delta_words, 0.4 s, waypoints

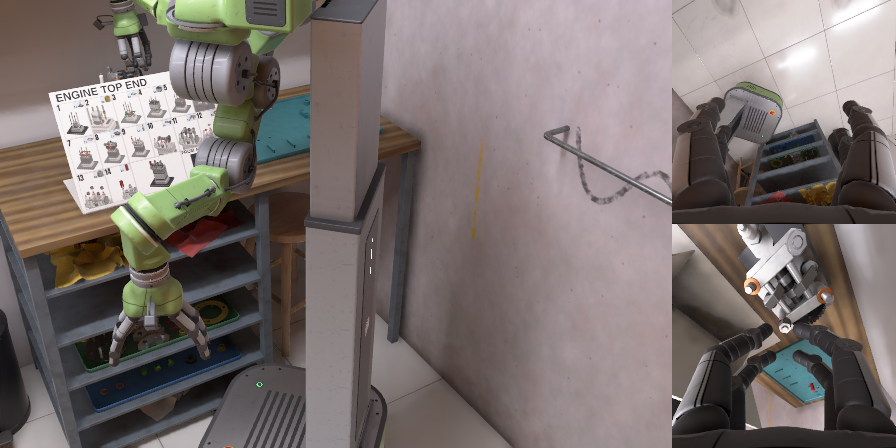R -520 744 1944, 17 99 0, 2 0 100, 22, tips 18 -20 147, 18 18 146, -18 18 147, -18 -18 147. L -275 857 934, 0 100 0, -99 0 -14, 126, tips 18 74 147, 18 -74 147, -18 -74 147, -18 74 147. Base. Camera 1782, 1 54 84, 100 -2 0

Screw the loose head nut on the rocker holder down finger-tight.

R right 2 near 4 cw 17 close 1t500501500i500500500m500500500r500500500 L right 1 tipaway 0 B500500500
